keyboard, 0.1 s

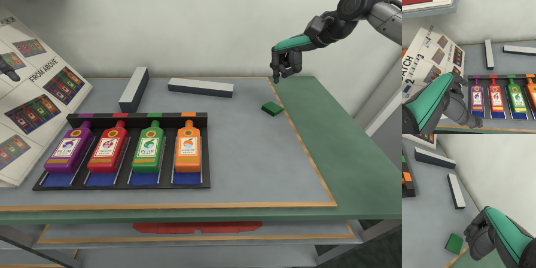R 219 269 493, -1 100 1, -58 -2 81, 0, tips 21 44 80, 17 46 124, 6 44 75, -10 40 67, -22 39 60. L -335 155 286, 47 87 -14, 36 -33 -87, 59, tips 15 3 125, 15 -96 126, 6 -44 74, -10 -40 66, -21 -39 59. Base. Head -1 35. Camera 393, 0 71 71, 100 0 0

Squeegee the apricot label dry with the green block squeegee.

R> d1 s1
